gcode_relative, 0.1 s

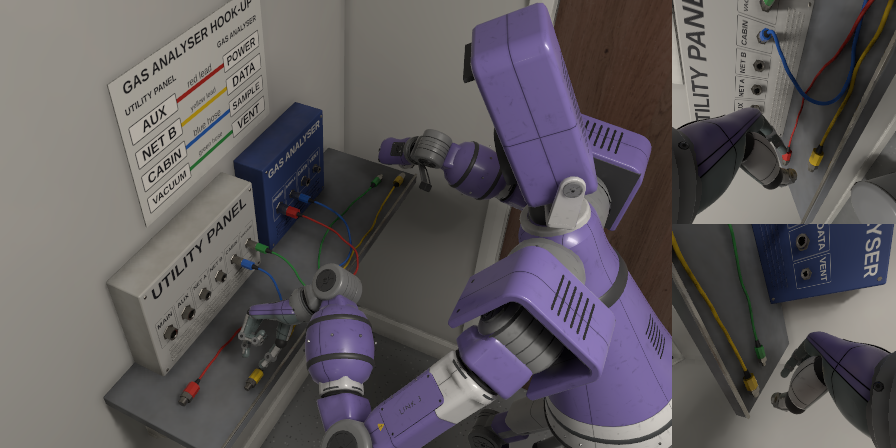R 496 -429 72, 8 -67 -74, 99 13 -1, 15, tips 15 26 124, 16 68 125, 7 43 74, -10 40 66. L 503 232 71, 10 67 -73, -99 16 2, 14, tips 15 -26 125, 15 -68 126, 6 -43 74, -10 -40 66. Base. Camera 23 821 1108, 34 -65 -68, -89 -46 0

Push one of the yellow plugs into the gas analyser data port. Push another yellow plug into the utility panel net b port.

T1 G91 G1 X0.0 Y0.5 Z-2.4
T2 G91 G1 X0.3 Y0.6 Z-2.3 A0.0 B0.0 C0.0 S14.1
